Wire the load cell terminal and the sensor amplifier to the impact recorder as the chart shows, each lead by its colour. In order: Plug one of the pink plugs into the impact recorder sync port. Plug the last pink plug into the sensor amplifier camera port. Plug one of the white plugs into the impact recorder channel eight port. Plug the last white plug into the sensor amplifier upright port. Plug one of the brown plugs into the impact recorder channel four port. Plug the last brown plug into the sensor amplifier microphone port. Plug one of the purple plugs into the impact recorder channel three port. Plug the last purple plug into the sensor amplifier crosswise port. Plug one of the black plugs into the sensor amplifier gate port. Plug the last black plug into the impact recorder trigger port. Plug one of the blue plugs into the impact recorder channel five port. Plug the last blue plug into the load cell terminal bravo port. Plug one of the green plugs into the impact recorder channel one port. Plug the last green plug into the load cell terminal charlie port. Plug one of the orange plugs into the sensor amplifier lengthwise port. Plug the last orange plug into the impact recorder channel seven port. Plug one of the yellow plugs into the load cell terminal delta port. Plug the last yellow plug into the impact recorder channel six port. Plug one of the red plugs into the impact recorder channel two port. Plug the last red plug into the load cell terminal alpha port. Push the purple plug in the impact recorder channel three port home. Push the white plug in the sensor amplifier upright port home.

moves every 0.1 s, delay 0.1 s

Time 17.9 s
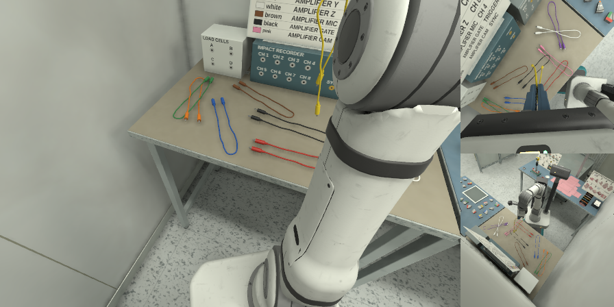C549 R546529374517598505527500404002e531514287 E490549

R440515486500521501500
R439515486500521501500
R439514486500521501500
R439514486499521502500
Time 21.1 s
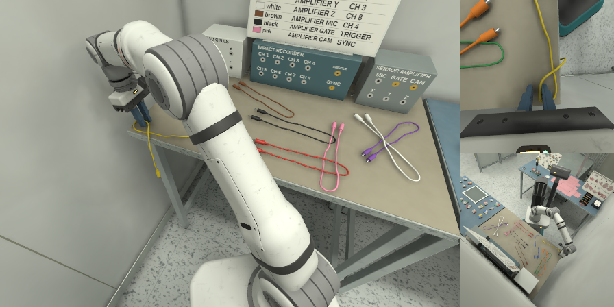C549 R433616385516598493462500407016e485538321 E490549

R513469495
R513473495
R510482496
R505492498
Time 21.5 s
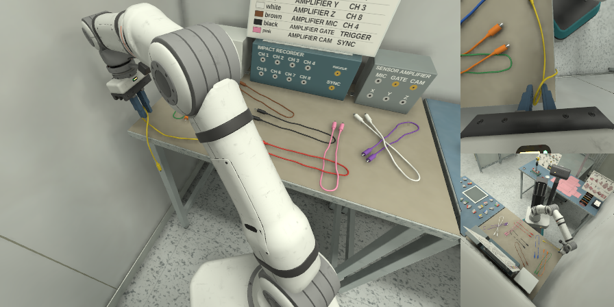C549 R437605384516599494462500407016e489534318 E490549

hold
R500499500
hold
hold
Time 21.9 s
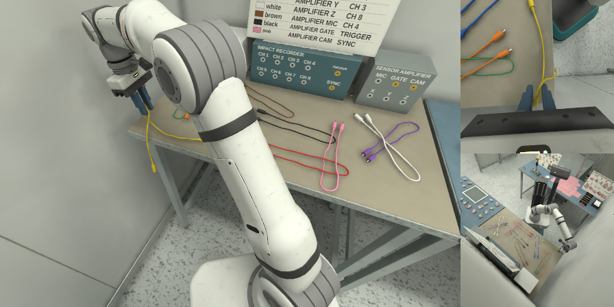C549 R438603383516598493462500407016e490533318 E490549

hold
hold
hold
hold
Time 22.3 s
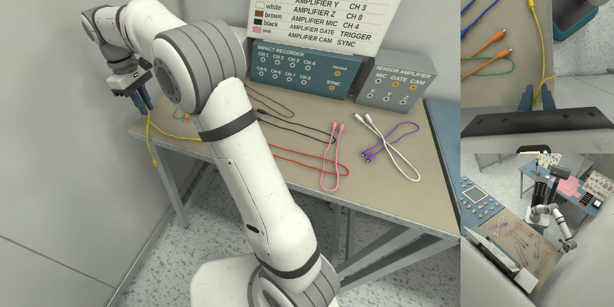C549 R438603383516598493462500407016e490533318 E490549

hold
hold
hold
hold
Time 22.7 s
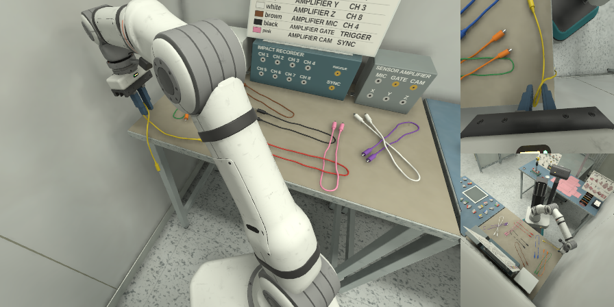C549 R438603383516598493462500407016e490533318 E490549

hold
hold
hold
hold
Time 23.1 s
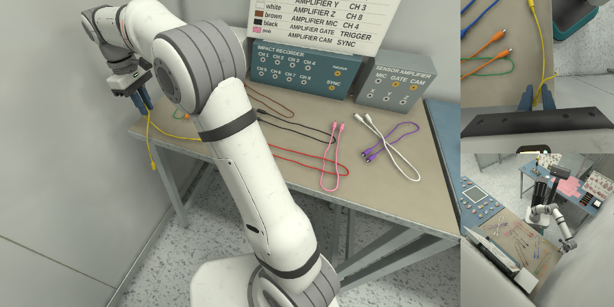C549 R438603383516598493462500407016e490533318 E490549

hold
hold
hold
hold
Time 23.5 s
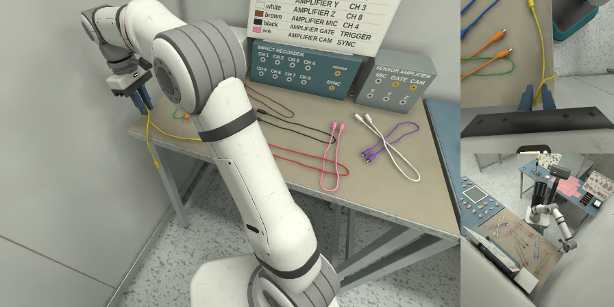C549 R438603383516598493462500407016e490533318 E490549

hold
hold
hold
hold
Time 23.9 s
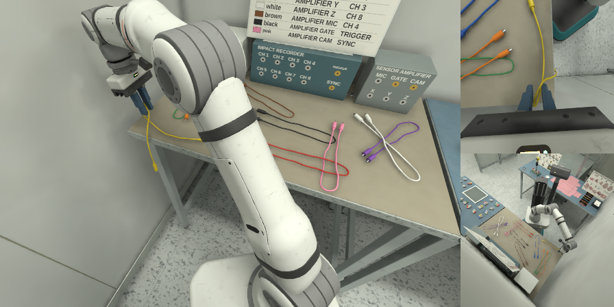C549 R438603383516598493462500407016e490533318 E490549

hold
hold
hold
hold
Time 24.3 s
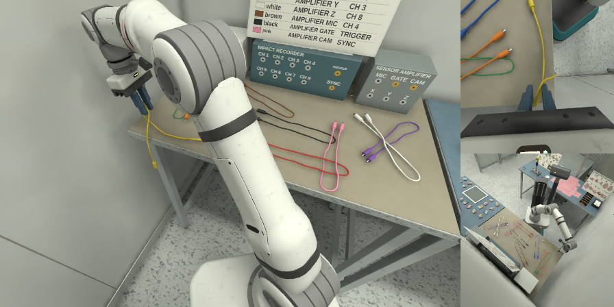C549 R438603383516598493462500407016e490533318 E490549

hold
hold
hold
hold
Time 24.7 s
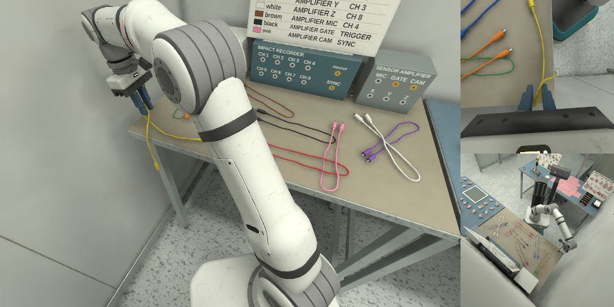C549 R438603383516598493462500407016e490533318 E490549

hold
hold
hold
hold
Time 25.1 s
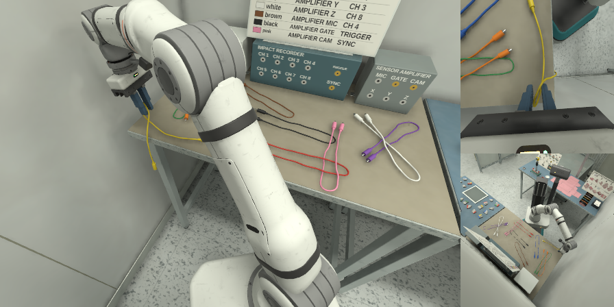C549 R438603383516598493462500407016e490533318 E490549

hold
hold
hold
hold
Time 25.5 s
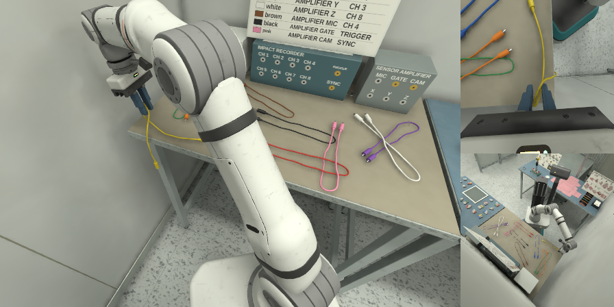C549 R438603383516598493462500407016e490533318 E490549

hold
hold
hold
hold
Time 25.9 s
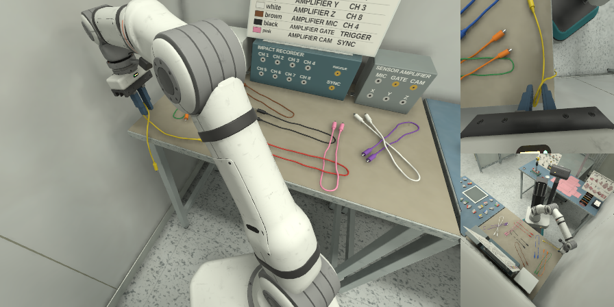C549 R438603383516598493462500407016e490533318 E490549

hold
hold
hold
hold
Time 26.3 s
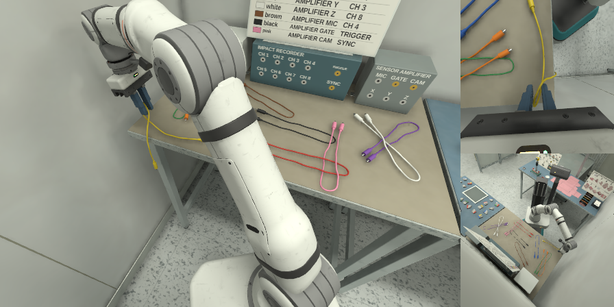C549 R438603383516598493462500407016e490533318 E490549

hold
hold
hold
hold
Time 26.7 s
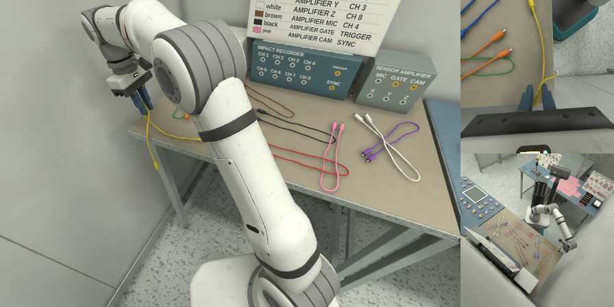C549 R438603383516598493462500407016e490533318 E490549

hold
hold
hold
hold
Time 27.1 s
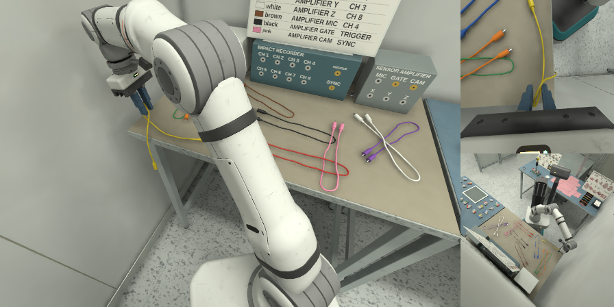C549 R438603383516598493462500407016e490533318 E490549

hold
R500500500500500500492
R500500500500500500492
R500500500500500500492
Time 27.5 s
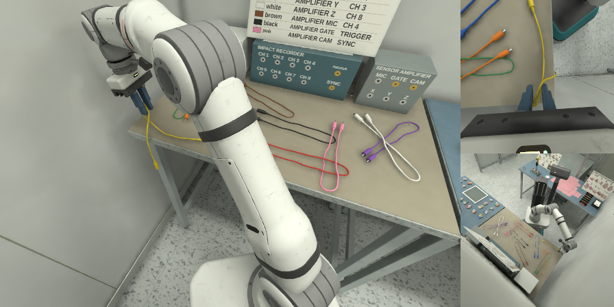C549 R438603383516598493462500407016e490533318 E490549

R500500500500500500494
hold
hold
hold
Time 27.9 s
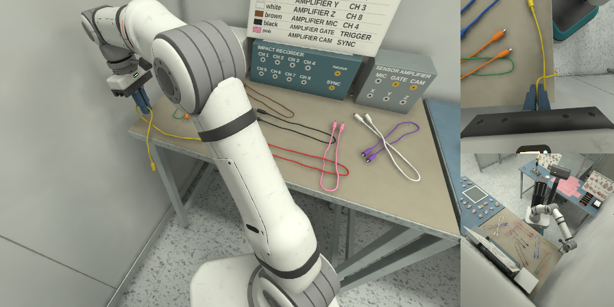C549 R438604383516598493462500407004e490534318 E490549

hold
hold
hold
hold
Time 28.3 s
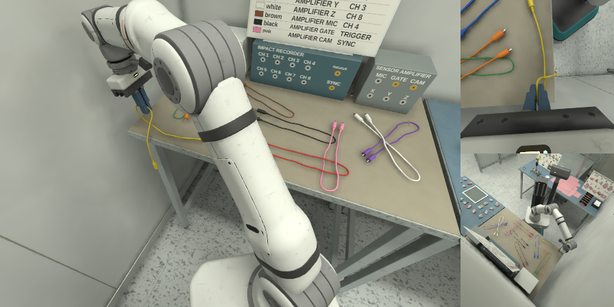C549 R438604383516598493462500407004e490534318 E490549

hold
hold
hold
hold
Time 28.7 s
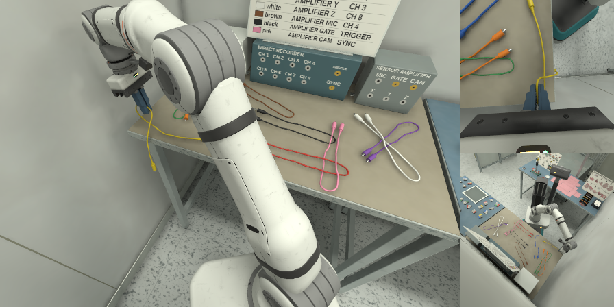C549 R438604383516598493462500407004e490534318 E490549

hold
hold
hold
hold
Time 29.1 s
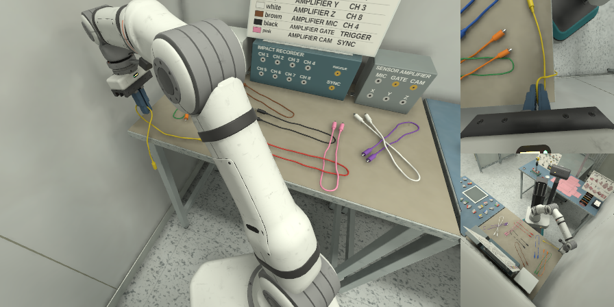C549 R438604383516598493462500407004e490534318 E490549

hold
hold
hold
hold
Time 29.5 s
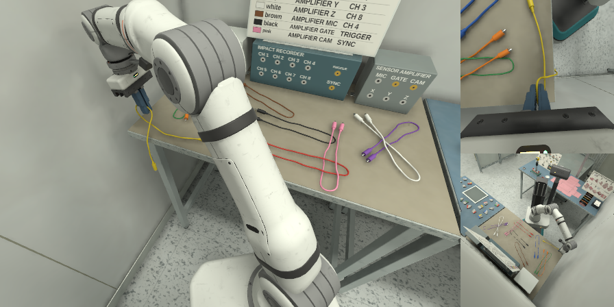C549 R438604383516598493462500407004e490534318 E490549

hold
hold
hold
hold
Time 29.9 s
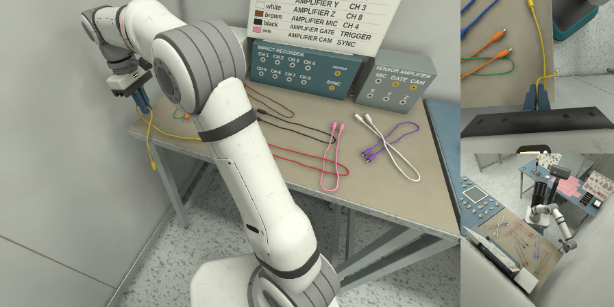C549 R438604383516598493462500407004e490534318 E490549

hold
hold
hold
hold
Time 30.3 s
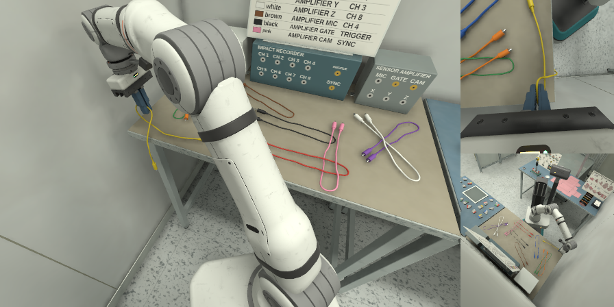C549 R438604383516598493462500407004e490534318 E490549

hold
hold
hold
hold
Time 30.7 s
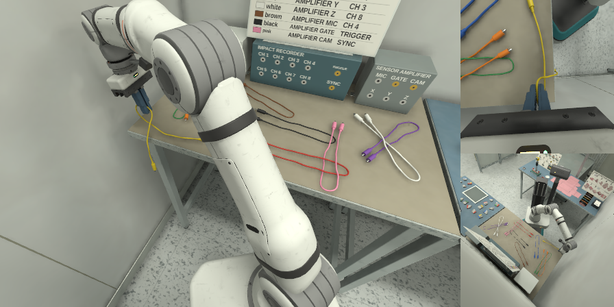C549 R438604383516598493462500407004e490534318 E490549

hold
hold
hold
hold
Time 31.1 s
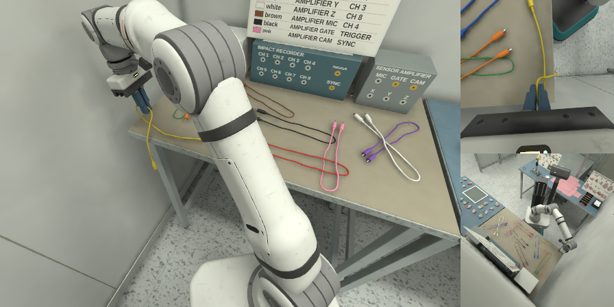C549 R438604383516598493462500407004e490534318 E490549

hold
hold
hold
hold
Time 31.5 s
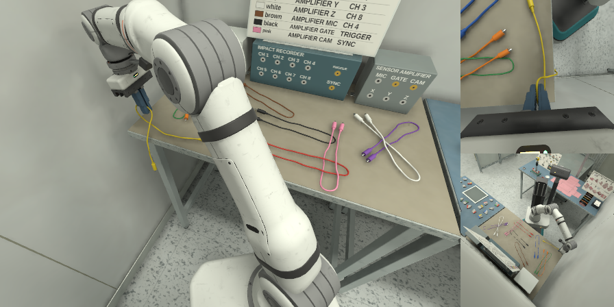C549 R438604383516598493462500407004e490534318 E490549

hold
hold
hold
hold
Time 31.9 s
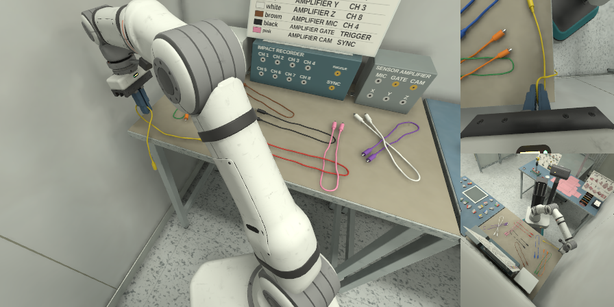C549 R438604383516598493462500407004e490534318 E490549

hold
hold
hold
hold
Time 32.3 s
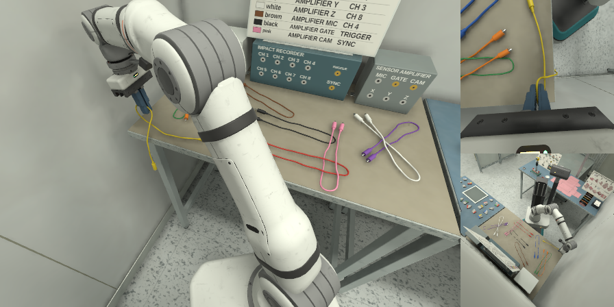C549 R438604383516598493462500407004e490534318 E490549

hold
R501492498
R503483495
R505471492
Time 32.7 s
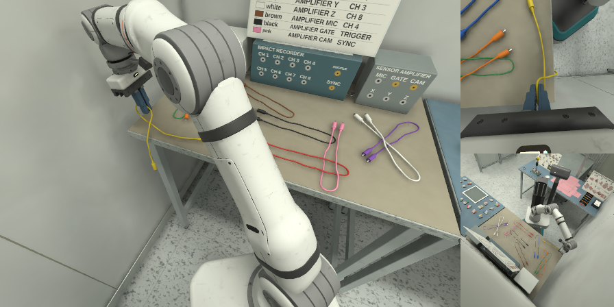C549 R439601383516598493462500407004e491532317 E490549

R506463491
R507457489
R508456488
R513456489
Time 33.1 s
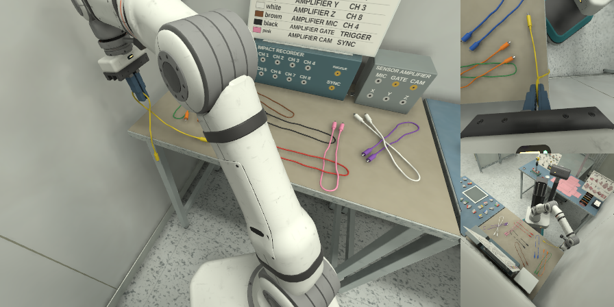C549 R441585378516599494462500407004e494528312 E490549

R519460491
R527466493
R532473496
R536479498
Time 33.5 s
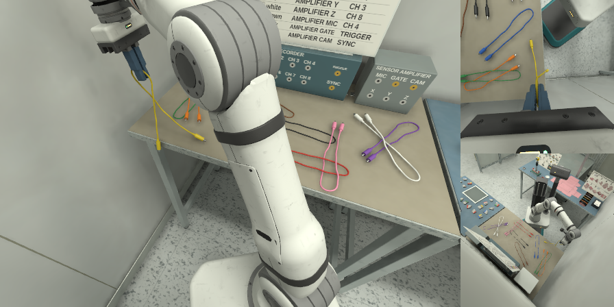C549 R451569375516599494462500407004e501524307 E490549

R537484499
R536487500
R534488500
R527491500
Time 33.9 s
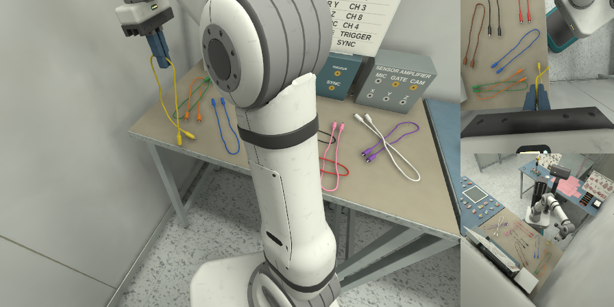C549 R466562375516599493462500408004e510519302 E490549

R518494500
R508497500
R502499500
hold
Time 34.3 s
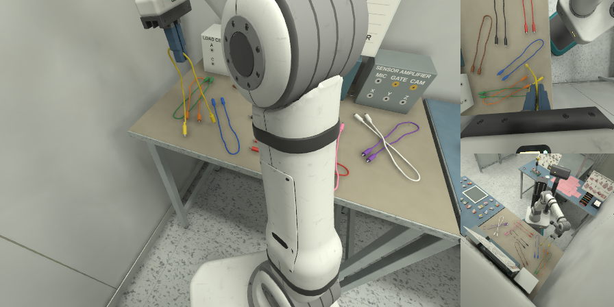C549 R473560374516599493462500407004e512519301 E490549

hold
hold
hold
hold
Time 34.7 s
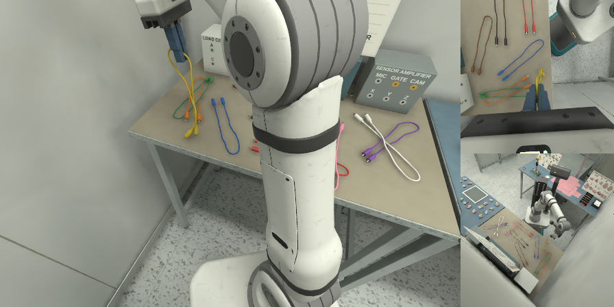C549 R473559374516598493462500407004e512519301 E490549

hold
hold
hold
hold
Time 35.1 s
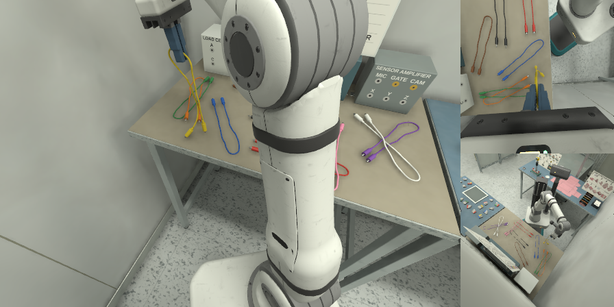C549 R473559374516598493462500407004e512519301 E490549

hold
hold
hold
hold
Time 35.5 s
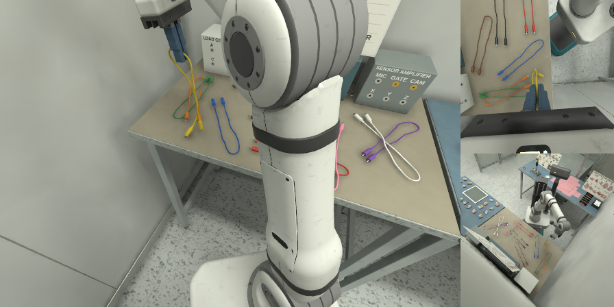C549 R473560374516598493462500407004e512519301 E490549

R507496497
R515492494
R522489491
R523489490
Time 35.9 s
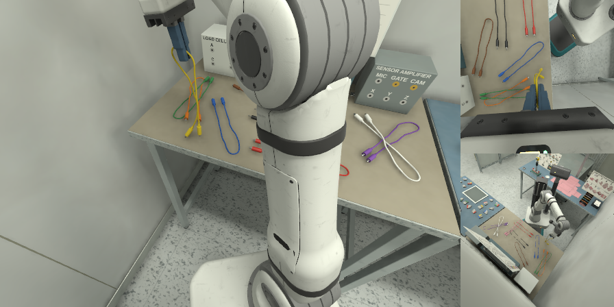C549 R477557373516599493462500407004e515517297 E490549

R514497493
R502507499
R485520506
R473528511
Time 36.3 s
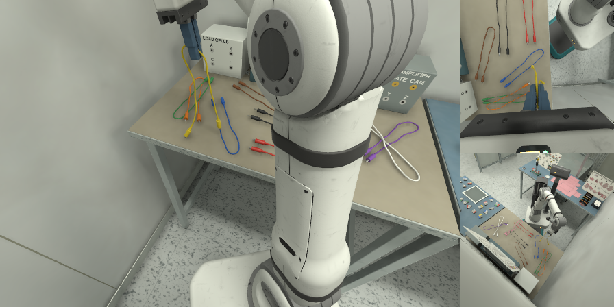C549 R481558371516599493462500408004e516516296 E490549

R466533513
R463535514
R463537514
R463538514
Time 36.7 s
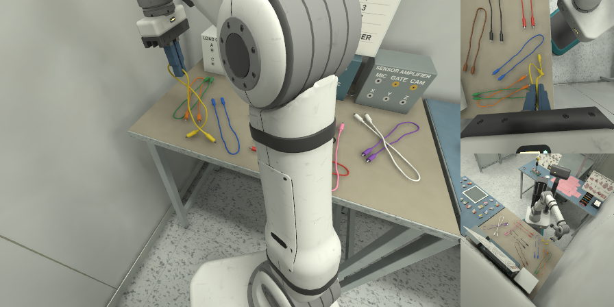C549 R466573377516598493462500407004e507521305 E490549

R464538514
R465539514
R466540513
R467541513
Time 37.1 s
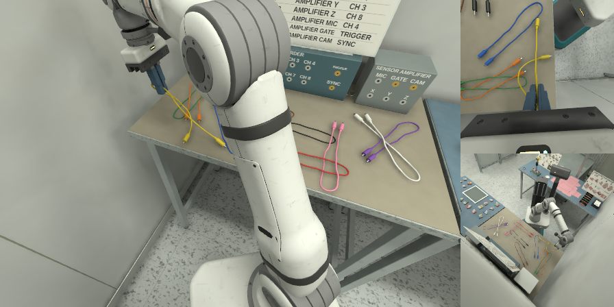C549 R451590383517598493462500407004e497529315 E490549

R469541512
R473541511
R480537508
R486534505
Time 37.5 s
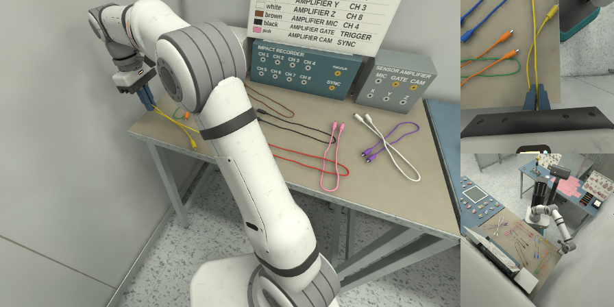C549 R438608388517598493462500407004e487538322 E490549

R491526503
R495518502500500500524
R498509501
hold
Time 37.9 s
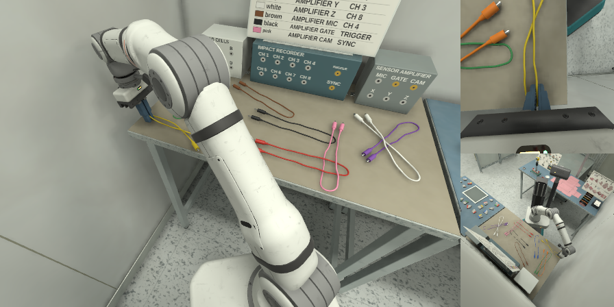C549 R435618389517598493462500407004e484541325 E490549

hold
hold
hold
R502502502
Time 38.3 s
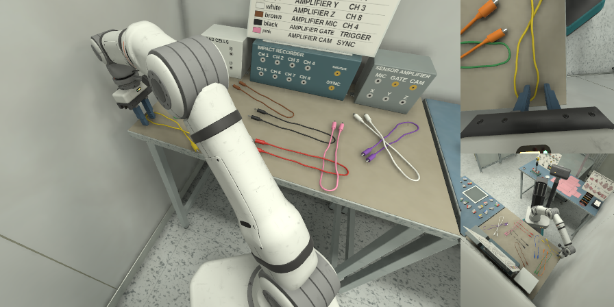C549 R434618389516598493462500407027e484541325 E490549

R502496502
R503488502
R504477499
R506470497
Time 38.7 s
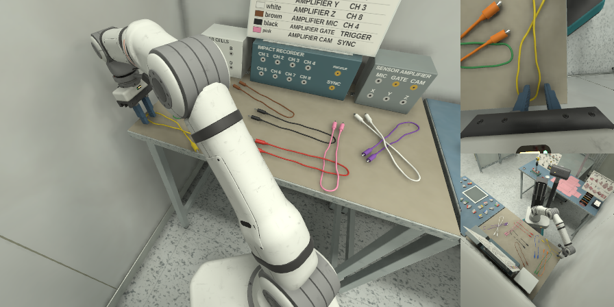C549 R435614389516598493462500407028e486540323 E490549

R510468496
R512470495
R510476496
R507484497500500500500
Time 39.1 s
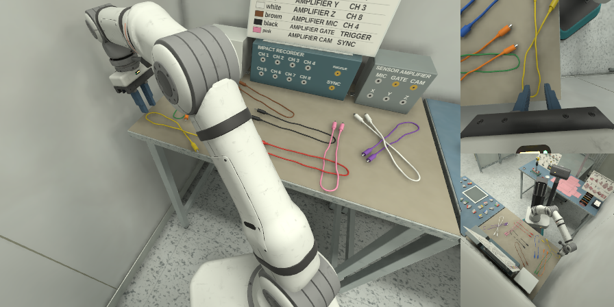C549 R439601388516598493462500407028e489535320 E490549

R503492499
R501498499
hold
hold
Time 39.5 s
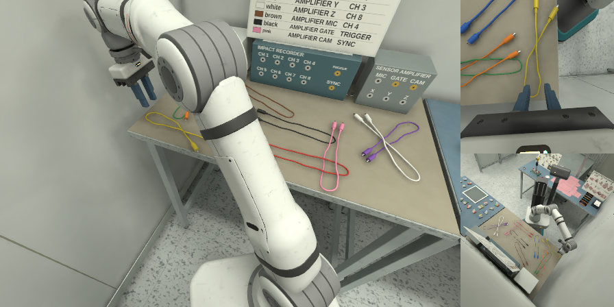C549 R440598387516598493462500407028e490534320 E490549

R508497500500497499494
R517496500500494499500
R532497498499491498500
R545499497499488497500
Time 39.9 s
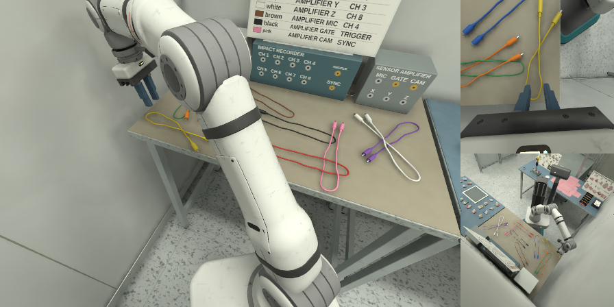C549 R446598387518598494468500405022e494531317 E490549

R554500496499485496500
R559501495500483496500
R561501495500481496500
R561500495500481495500
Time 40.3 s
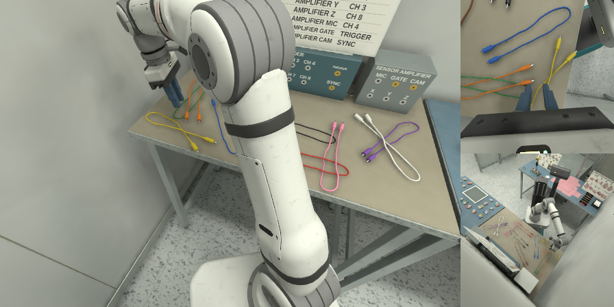C549 R470598385524597498491500400022e507522308 E490549

R561501496500481495500
R561501496501480495500
R561501495501479495500
R560501495501478495500
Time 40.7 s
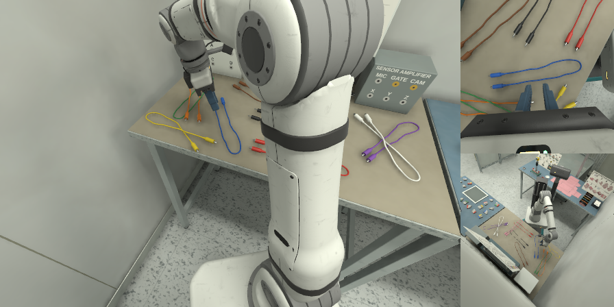C549 R496599382529595507521500402022e519516296 E490549

R560501496502478495500
R560500496502478495500
R560500495502478496500
R560501495503479496500
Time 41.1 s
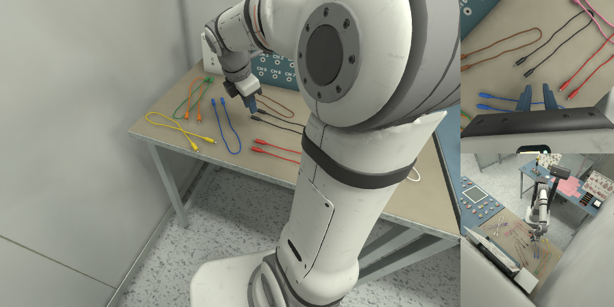C549 R523599380531593519553500415022e528513283 E490549

R560500495503481496500
R559500496503482496500
R559501496504482496500
R557500495504484497500
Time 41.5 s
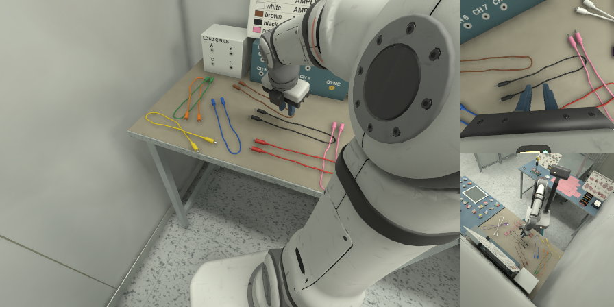C549 R548600378528591532575500434022e530513271 E490549

R547500496503488497500
R536500498502491498500
R531500498502493498500
R531501498502493498500
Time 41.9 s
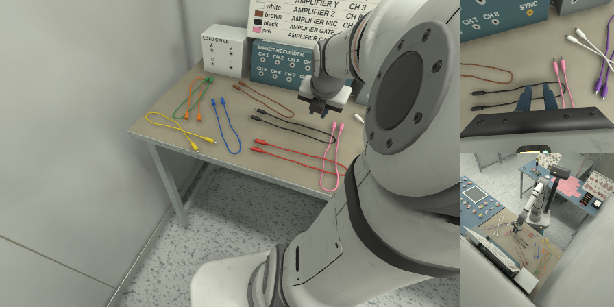C549 R567600376524588540586500449022e530513270 E490549

R534508501502493499500
R535515505502493499500
R525518507501495499500
R512515506501498499500
